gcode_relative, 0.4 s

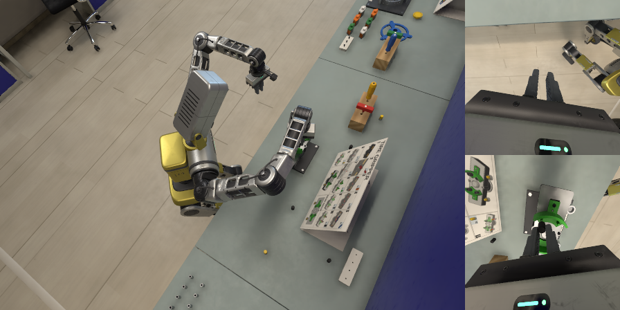R 477 -78 174, 0 0 -100, -94 33 0, 14. L 375 241 197, -1 0 -100, -86 -51 0, 16. Base. Camera 210 -689 1316, -2 48 -88, 97 -19 -13

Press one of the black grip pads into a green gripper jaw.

T1 G91 G1 X0.8 Y1.4 Z-1.9 A-0.3 B0.4 C0.0 S0.0
